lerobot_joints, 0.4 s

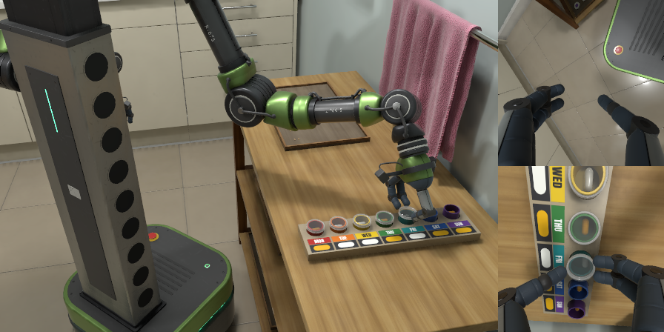R joints 79 18 85 -29 -74 -132, 130 -773 798, 0 -3 -100, 59 81 -2, 33, tips 0 -27 130, 12 23 131, -12 23 131. L joints 8 -43 123 0 -99 0, 189 236 687, 34 5 -94, -93 -14 -34, 49, tips 0 34 146, 12 -33 147, -12 -33 147. Torso joints 577. Base. Camera -733 -982 1482, 67 49 -55, 58 -81 -3
{"right_j1.pos": 79.4, "right_j2.pos": 18.5, "right_j3.pos": 85.3, "right_j4.pos": -29.3, "right_j5.pos": -74.3, "right_j6.pos": -132.1, "right_grip.pos": 26, "right_thumb_x.pos": 0.0, "right_thumb_y.pos": -27.1, "right_thumb_z.pos": 129.7, "right_index_x.pos": 11.5, "right_index_y.pos": 23.4, "right_index_z.pos": 130.7, "right_middle_x.pos": -11.5, "right_middle_y.pos": 23.4, "right_middle_z.pos": 130.7, "left_j1.pos": 8.3, "left_j2.pos": -43.4, "left_j3.pos": 122.9, "left_j4.pos": 0.0, "left_j5.pos": -99.5, "left_j6.pos": 0.1, "left_grip.pos": 39, "left_thumb_x.pos": 0.0, "left_thumb_y.pos": 33.8, "left_thumb_z.pos": 145.7, "left_index_x.pos": 11.5, "left_index_y.pos": -32.5, "left_index_z.pos": 146.8, "left_middle_x.pos": -11.5, "left_middle_y.pos": -32.5, "left_middle_z.pos": 146.8, "t1.pos": 577.1, "forward.pos": 0.0, "left.pos": 0.0, "turn_left.pos": 0.0}

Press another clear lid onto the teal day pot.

{"right_j1.pos": 79.4, "right_j2.pos": 18.4, "right_j3.pos": 84.2, "right_j4.pos": -29.5, "right_j5.pos": -73.2, "right_j6.pos": -131.4, "right_grip.pos": 26, "right_thumb_x.pos": 0.0, "right_thumb_y.pos": -26.5, "right_thumb_z.pos": 129.6, "right_index_x.pos": 11.5, "right_index_y.pos": 23.5, "right_index_z.pos": 130.6, "right_middle_x.pos": -11.5, "right_middle_y.pos": 23.4, "right_middle_z.pos": 130.6, "left_j1.pos": 8.3, "left_j2.pos": -43.4, "left_j3.pos": 122.9, "left_j4.pos": 0.0, "left_j5.pos": -99.5, "left_j6.pos": 0.1, "left_grip.pos": 39, "left_thumb_x.pos": 0.0, "left_thumb_y.pos": 34.0, "left_thumb_z.pos": 145.7, "left_index_x.pos": 11.5, "left_index_y.pos": -32.5, "left_index_z.pos": 147.0, "left_middle_x.pos": -11.5, "left_middle_y.pos": -32.5, "left_middle_z.pos": 147.0, "t1.pos": 577.1, "forward.pos": 0.0, "left.pos": 0.0, "turn_left.pos": 0.0}
